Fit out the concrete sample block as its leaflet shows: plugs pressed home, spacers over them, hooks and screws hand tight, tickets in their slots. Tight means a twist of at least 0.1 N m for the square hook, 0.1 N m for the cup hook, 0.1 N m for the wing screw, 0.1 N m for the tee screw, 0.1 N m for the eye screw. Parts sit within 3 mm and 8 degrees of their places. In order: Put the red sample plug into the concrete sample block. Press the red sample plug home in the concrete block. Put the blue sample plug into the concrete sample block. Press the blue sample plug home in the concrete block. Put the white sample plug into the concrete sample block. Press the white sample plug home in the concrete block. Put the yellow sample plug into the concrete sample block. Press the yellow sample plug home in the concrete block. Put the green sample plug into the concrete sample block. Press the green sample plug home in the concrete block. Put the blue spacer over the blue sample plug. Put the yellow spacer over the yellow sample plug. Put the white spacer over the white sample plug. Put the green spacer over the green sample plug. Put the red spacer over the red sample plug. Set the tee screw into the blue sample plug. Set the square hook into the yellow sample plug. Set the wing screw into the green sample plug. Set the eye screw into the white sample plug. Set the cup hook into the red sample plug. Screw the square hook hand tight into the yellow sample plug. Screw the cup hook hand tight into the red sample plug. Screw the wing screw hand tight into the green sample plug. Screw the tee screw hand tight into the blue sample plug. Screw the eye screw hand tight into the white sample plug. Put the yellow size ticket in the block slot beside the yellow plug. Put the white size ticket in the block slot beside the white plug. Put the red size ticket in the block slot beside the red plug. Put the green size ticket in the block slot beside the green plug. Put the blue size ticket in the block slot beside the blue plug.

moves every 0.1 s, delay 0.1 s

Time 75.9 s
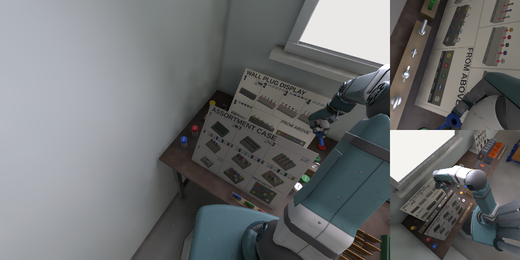C555 R635651350533584457477552582002t516535624i516558626m507545565e580546292

R548497481509528498500
R548498478509529498500
R548498477509528498500
R549497476510528497500
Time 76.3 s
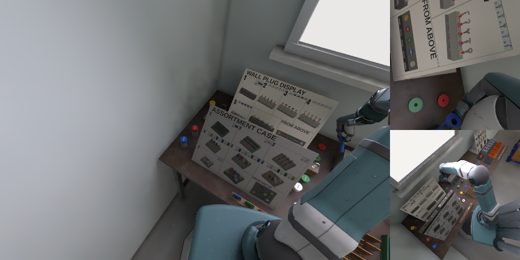C555 R655650342515589457517541590002t516535624i516558626m507545565e588548287

R550496475510528497500
R551497473510528497500
R551498473511528497500
R550496472512528497500
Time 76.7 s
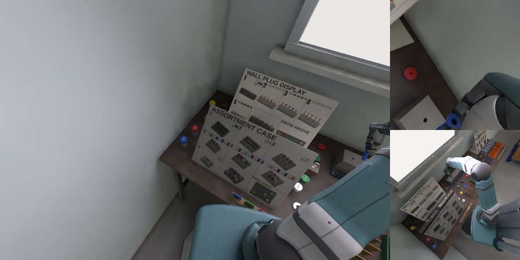C555 R676649331502595467555526579002t516535624i516558626m507545565e596551282

R548495471512527497500t500506499
R546497470512527497500
R545500470513526496500
R544502469513525496500
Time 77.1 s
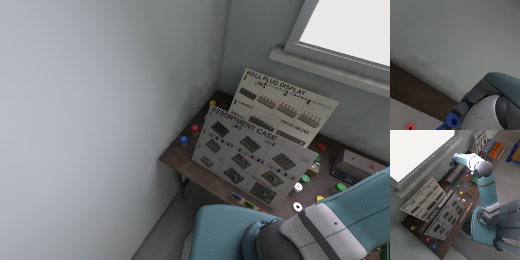C555 R696648320495599486584511553002t516535625i516558626m507545565e604556276

R543502469513524496500
R538505470512522496500
R531508473511518496500
R519513482507511497500
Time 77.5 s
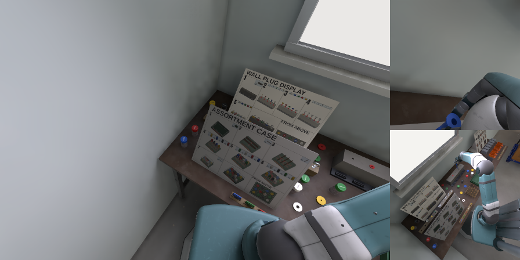C555 R713650308499600506598500521002t516535625i516558626m507545565e610561271

R508515491503505499500
R502511497
R500504499500500499500
hold
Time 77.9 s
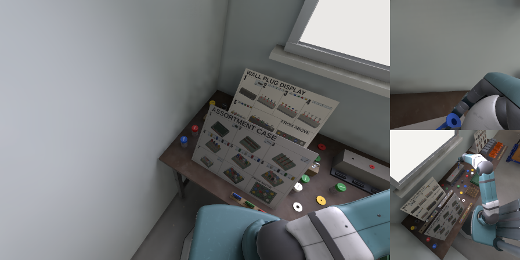C555 R717655304501599511599497514002t516535625i516558626m507545565e612564270

hold
R501505500
R502510500
R502511500
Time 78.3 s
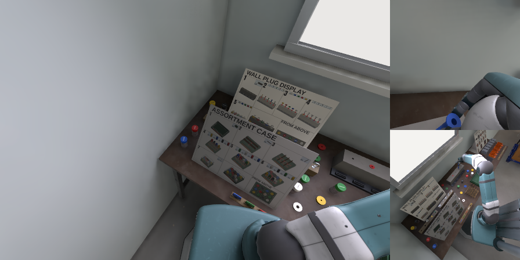C555 R717656304502599511599497514002t516535625i516558626m507545565e613565270

R500510499
R499511499
R500513500
R501515501
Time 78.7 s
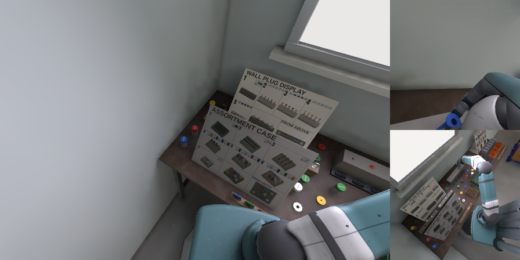C555 R718661304502599511599497514002t516535625i516558626m507545565e615567271

R501517501
R500518501
R499516500
R499509500
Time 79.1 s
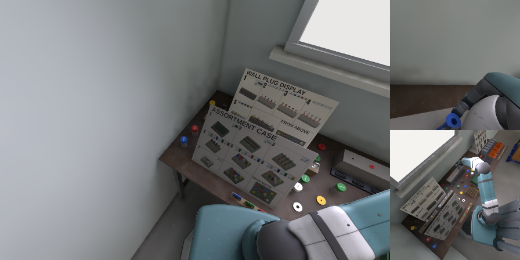C555 R718668304502599511599497514002t516535625i516558626m507545565e617571271

hold
hold
R500500500t500504498i501495498
Rt500501500i500498500
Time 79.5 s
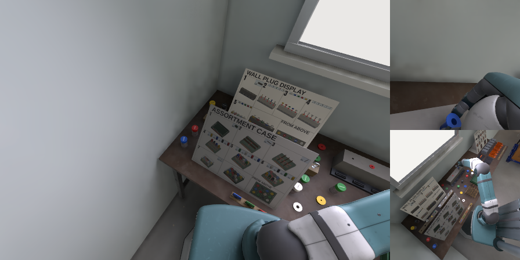C555 R718670304502599511599497514002t516535625i516558626m507545565e617571271

Rt500499500i500501500
Rt500497500i499503500
Rt500495500i499505500
Rt500490500i499511500m500499503
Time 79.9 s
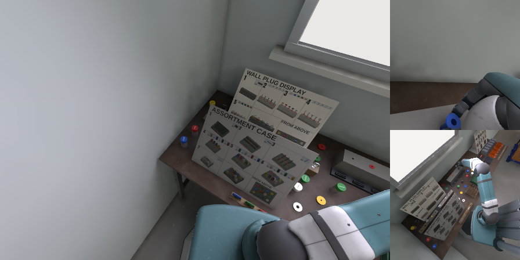C555 R718670304502599511599497514005t516532625i516560626m507545565e617571271

Rt500493500i500508500m500499505
Rm500501504
Rm499501504
hold
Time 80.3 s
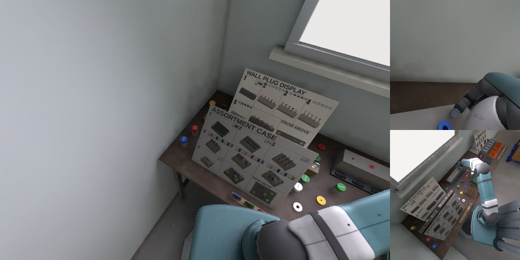C555 R718670304502599511599497514017t515525625i516569626m507545569e617571271

R500499500
R501490499m500500502
R502481500499499499500
R506482502497495494500
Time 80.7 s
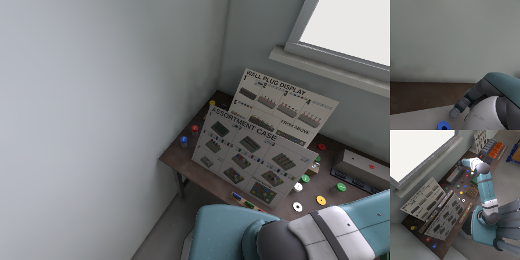C555 R718667304502599510599496514018t515524625i516569626m506544572e616569271

R510490505496491489500m500499501
R510500505496492490500
R508508503497494492500m500499501
R505513502m500500501
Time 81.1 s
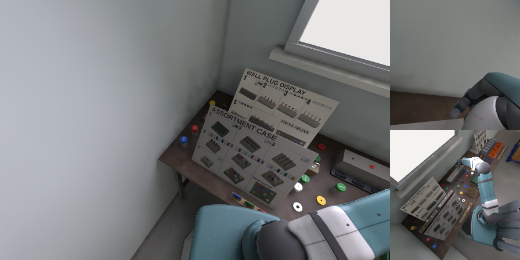C555 R722664305514599506596485525017t515524625i516569626m506544574e616570272

R502516501
R500514500
R499510500
R499507500
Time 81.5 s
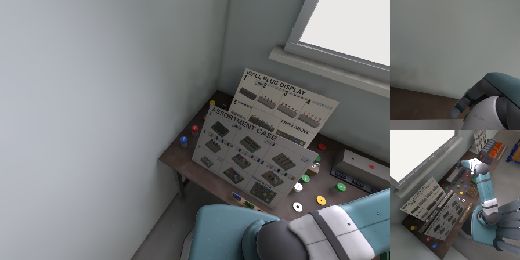C555 R723669306517598505595483526017t515524624i516569626m506544574e618573272

hold
Rt500499500
hold
R500505500
R500495501
R497484503499498500500
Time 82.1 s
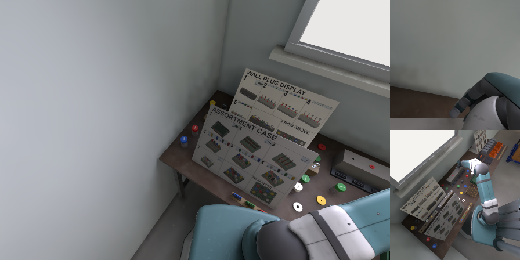C555 R723669306516599505595483526016t515525624i516569626m506544574e618573272

R485476508495493501500
R472477513490487503500
R463486519485482504500
R457494523483478506500
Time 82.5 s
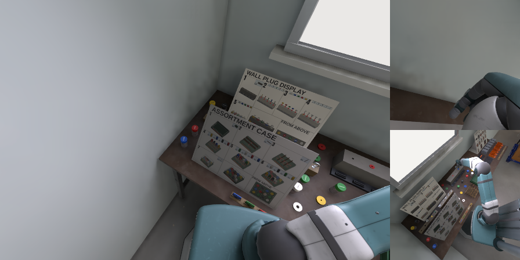C555 R715660310514599496591489541017t515524624i516569626m506544574e611563274

R453497524483476506500
R451496524483475506500
R453496525484474506500
R455497527485473505500
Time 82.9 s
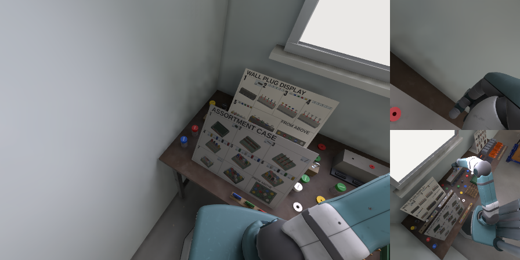C555 R695659319511596476570510571017t515524624i516569626m506544574e603556279

R453498526485473505500
R452496524486473505500
R453497523487473505500
R455498523487473505500
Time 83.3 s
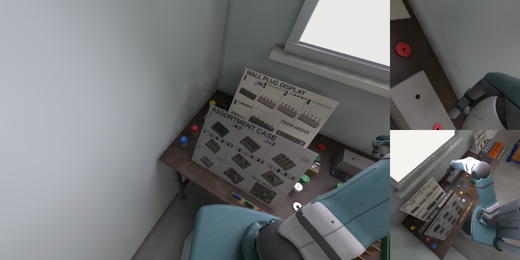C555 R676657329519590462536530588017t515524624i516569626m506544574e595551284

R455497522488472505500
R454497521488472505500
R453497520489472505500
R453498520489472505500
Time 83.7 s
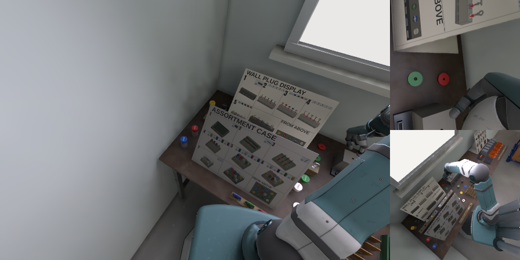C555 R657656338531585456495547588017t515524624i516569626m506544574e588549289

R454500519490471505500
R455501519490471504500
R456501518491471505500
R456500518491472505500
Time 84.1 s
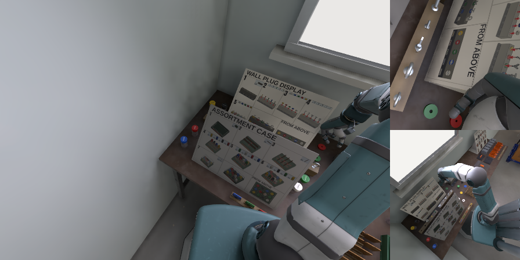C555 R638655346544581461457557569017t515524624i516569626m506544574e581548294

R456500518491472505500
R456499518491471505500
R457500519492471505500
R459500519492471505500
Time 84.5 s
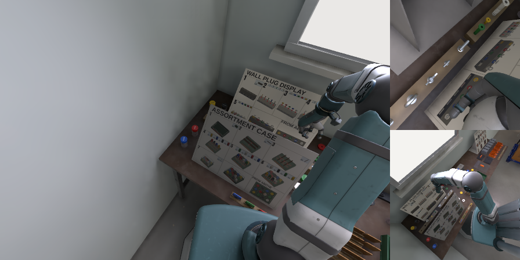C555 R619655354553580472429560536017t515524624i516569626m506544574e573548299

R461501518492471506500
R463502516492472506500
R463502516492472506500
R463502516492472507500
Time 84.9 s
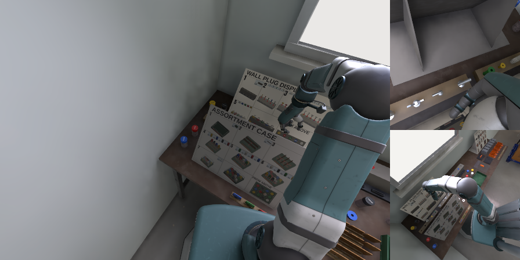C555 R602656363555582486417555494017t515524624i516569626m506544574e567551306

R462502516492472507500
R461502516492472507500
R460502517492472508500
R460502517492472508500
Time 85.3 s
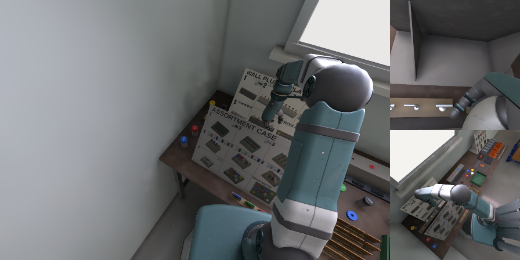C555 R584657371549587499423543453017t515524624i516569626m506544574e559556314

R461503518492472509500
R461503518491473509500
R461503519491473509500
R460502520491473510500
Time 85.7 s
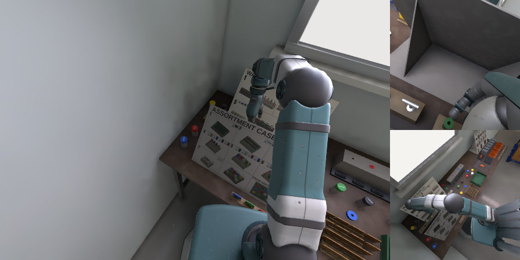C555 R566658379536593505446525420017t515524624i516569626m506544574e551566323

R458502522490474510500
R458504523490475510500
R462510520491478510500
R470514515493482508500
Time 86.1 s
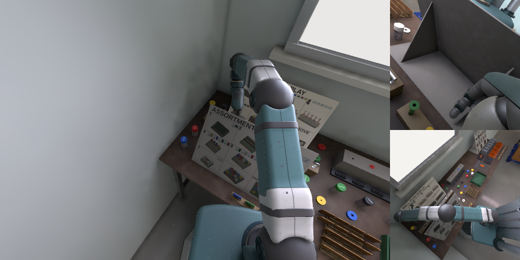C555 R547659389519598502478506403017t515524624i516569626m506544574e541584332

R483517508496490505500
R495517502
R501511499
hold
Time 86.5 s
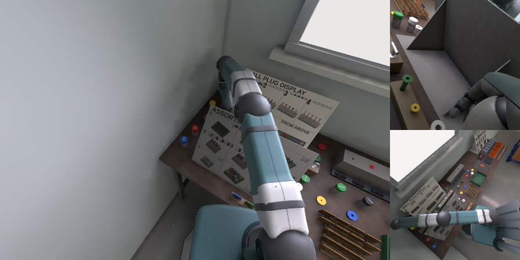C555 R540666391513599498491499400017t515524624i516569626m506544574e539594334

hold
hold
R502506497
R503512495
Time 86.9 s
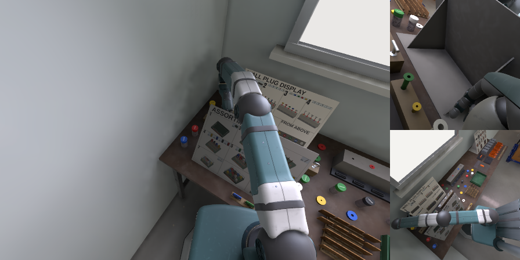C555 R540667391513599498491500400017t515524624i516569626m506544574e539593334

R502515495
R501516497
R500515499
R500511500
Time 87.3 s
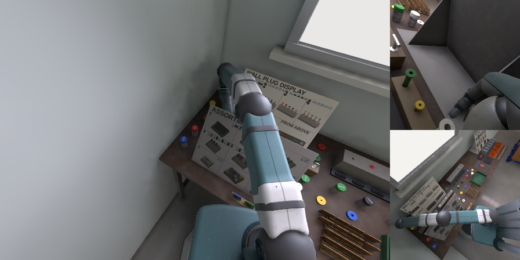C555 R541674389513599498491500400017t515524624i516569626m506544574e539594335

R500506500
hold
hold
hold
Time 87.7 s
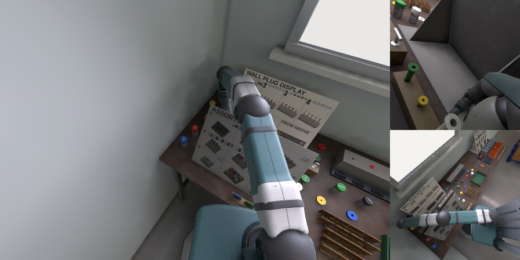C555 R541676389513599498491500400017t515524624i516569626m506544574e539595335

Rt500504500i500493499
hold
Rt500504500i500494500
Rt500504500i500496500
Ri500496500
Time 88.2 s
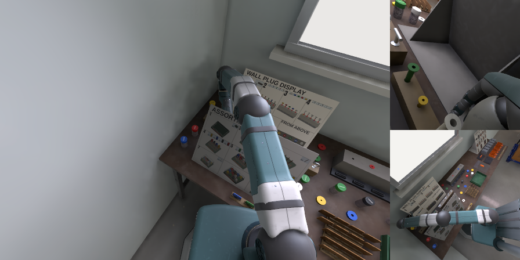C555 R541676389513599498491500400009t515529624i516562626m506544574e539595335

Rt500504500i500495500
Rt500504500i500495500
Rt500504500i501495500
Rt500503499i501497499m500500499
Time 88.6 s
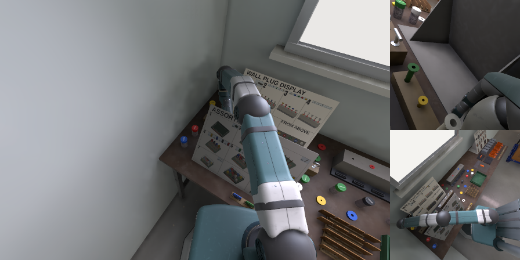C555 R541676389513599498491500400004t515532625i516558626m506544574e539595335

Rt500506498i501494497m500500497
hold
Rt501507498i501492498m500500497
Rm500500497
Rm500500497
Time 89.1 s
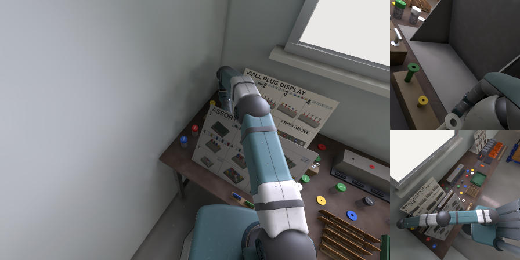C555 R541676389513599498491500400003t515533624i516558626m506544571e539595335

R500498500m500500497
R500494500
R500490500m500500497
R500486500
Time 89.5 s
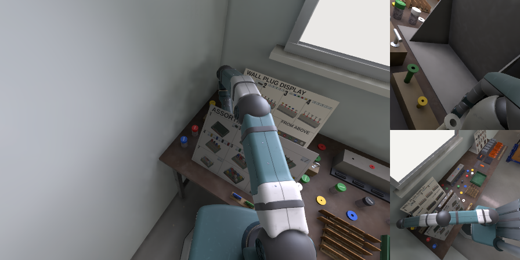C555 R541674389513599498491500400003t515532624i516557626m506544568e539594335

R500482499
R500481499
R500483499
R500488499
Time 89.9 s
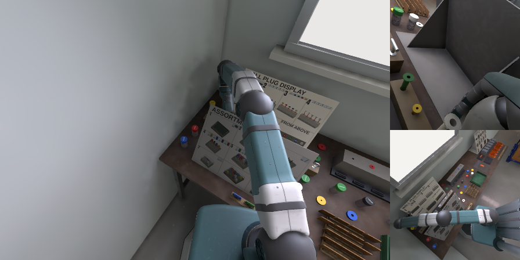C555 R541667389513599499491500400003t515532624i516557626m506544566e539589333

hold
hold
hold
R507492496502504498500
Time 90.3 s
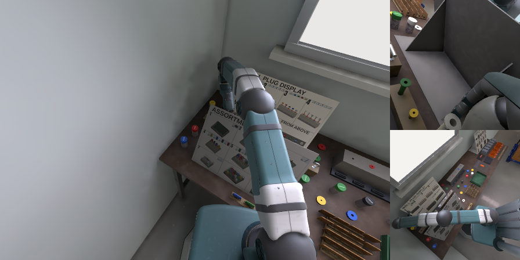C555 R541665389513599498491500400003t515532624i516557626m506544566e539588333

R513482490504509496500
R521473483505513493500
R526468479506517492500
R528471477508520490500
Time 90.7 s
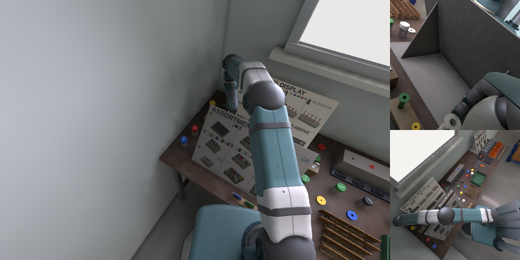C555 R548656384521598502476507403003t515532624i516557626m506544566e544571326

R530477476508523490500
R532484477508525490500
R534491479508526490500
R535497481508527490500
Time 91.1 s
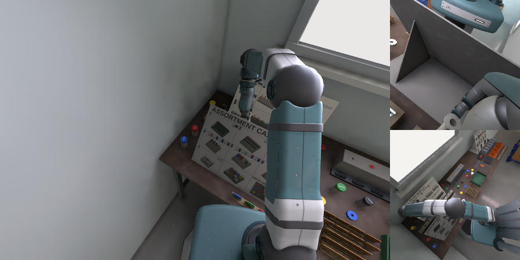C555 R562647374537593504446525420003t515532624i516557626m506544566e551555314

R536501483508528491500
R536503484507528491500
R535503484507528492500
R535504486507528492500
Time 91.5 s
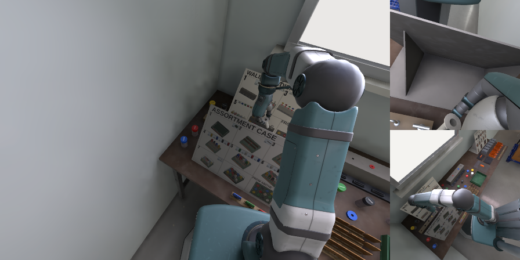C555 R578648365550587496423542452003t515532624i516557626m506544566e558549307

R536504488507528493500
R536504489507528493500
R536504489506528493500
R538504490506528494500
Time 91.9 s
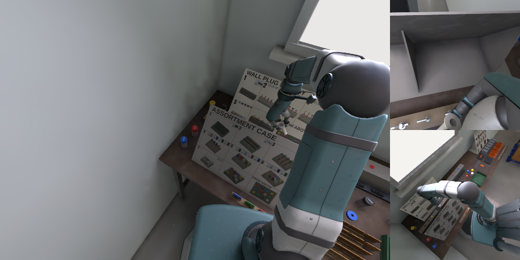C555 R595649359554582482416554493003t515532624i516557626m506544566e565547302

R539503492506528494500
R540502492507529494500t502507499m500501499
R540501492507529494500
R541499491507528495500
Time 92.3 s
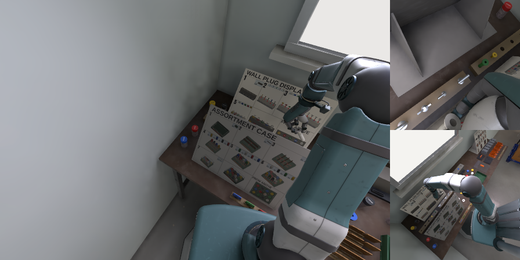C555 R612650355550580466427560533004t516532624i516557626m506545565e572547298

R542499490507528495500
R545498488507528495500
R547498487507529496500
R547498487507529496500
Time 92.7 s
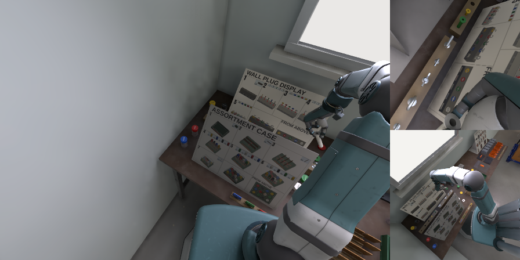C555 R631650349538581455454559566004t516532625i516557626m506545565e580548295

R548498486507528496500
R549498485508528495500
R550498483508528495500
R550496481508528496500
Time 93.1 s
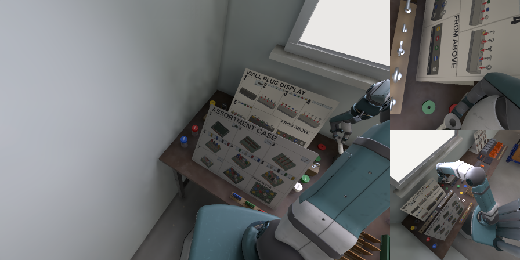C555 R651649343522584450491552585004t516532625i516557626m506545565e589551290

R549494479509528496500
R549495478509528495500
R550496476509528495500
R550497475510527496500
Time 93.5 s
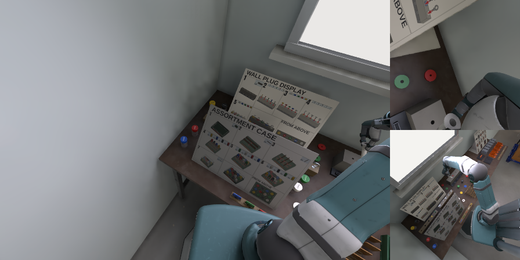C555 R672648334506589456532540586004t516532625i516557626m506545565e597554285

R550497474510527495500
R550496472510527495500
R550495471511526495500
R547497471511526495500
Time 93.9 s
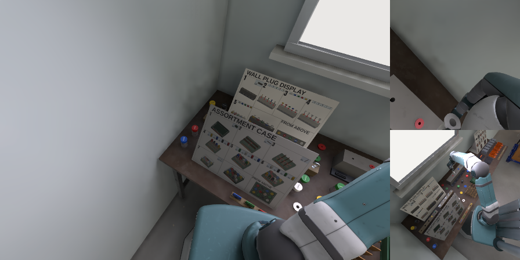C555 R693646323496595470567525570004t516532625i516557626m506545565e605559279

R544498469512526495500
R544498468512525495500
R545499468513525494500
R544499466513525494500
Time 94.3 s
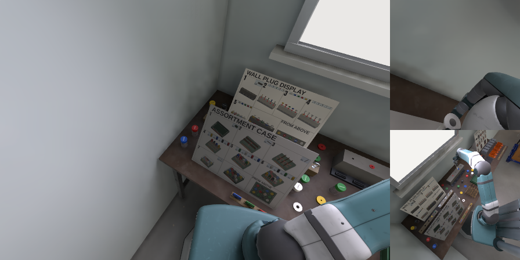C555 R713645310494599490590510541004t516532625i516557626m506545565e612564273

R542498465513524494500
R538501467513522494500
R532506473512518494500
R518514484507510496500
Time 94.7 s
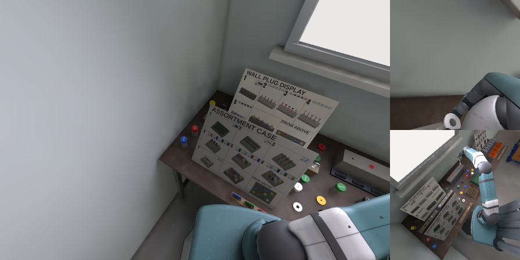C555 R730646297502599511600497508004t516532625i516557626m506545565e618571267

R505518495
R500512500
R500504500500500499500
hold
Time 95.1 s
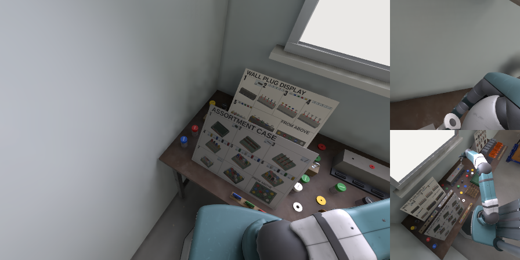C555 R733651295505599514600494502004t516532625i516557626m506545565e620574266

hold
R499506499
R499513499499499500500
R499514499
